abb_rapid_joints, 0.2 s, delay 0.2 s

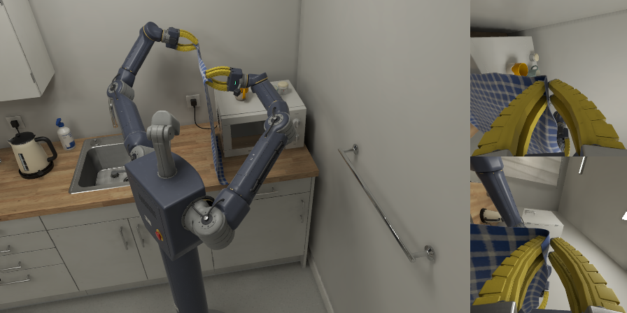R joints 111 -11 -97 57 7 95 149, 408 311 1498, -82 54 21, 15 -15 98, 1. L joints 142 74 -107 61 -73 85 26, 591 658 1500, 81 -48 -34, 29 -17 94, 1. Camera -364 -940 2176, 46 64 -61, 79 -61 -5
T_ROB_R: MoveAbsJ [111.1,-11.1,-97.2,56.9,6.6,94.9,149.1], vmax, fine, tool0;
T_ROB_R: g_MoveTo 0.6;
T_ROB_L: MoveAbsJ [141.8,74.5,-106.8,61.0,-72.7,84.7,25.7], vmax, fine, tool0;
T_ROB_L: g_MoveTo 0.8;

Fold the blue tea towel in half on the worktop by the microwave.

T_ROB_R: MoveAbsJ [108.5,-12.1,-98.6,67.9,9.8,84.0,146.8], vmax, fine, tool0;
T_ROB_R: g_MoveTo 0.9;
T_ROB_L: MoveAbsJ [145.4,81.3,-108.4,65.6,-83.4,95.9,21.4], vmax, fine, tool0;
T_ROB_L: g_MoveTo 0.6;
